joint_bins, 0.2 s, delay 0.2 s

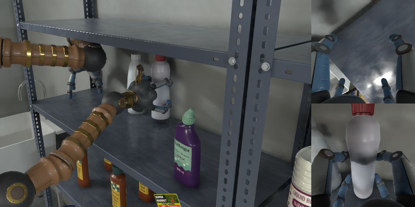R joints -18 46 -45 78 18 -27 149, 738 488 137, 52 85 -11, 56 -44 -70, 95, tips 0 -57 178, 53 5 177, 4 58 178, -59 -3 178. L joints 24 80 85 99 -74 -99 25, 323 844 36, 12 2 -99, 83 -55 9, 195, tips 0 110 179, 110 0 179, 0 -110 179, -110 0 179. Torso joints 658. Camera 776 -664 498, -4 94 -34, 100 5 0

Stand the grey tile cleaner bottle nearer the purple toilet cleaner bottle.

141 113 128 154 121 114 127 104 128 128 128 128 128 128 128 128 128 128 128 128 128 128 128 128 128 128 128 255 128 128 128 128 128 128 128 128 128 128 128 128 128
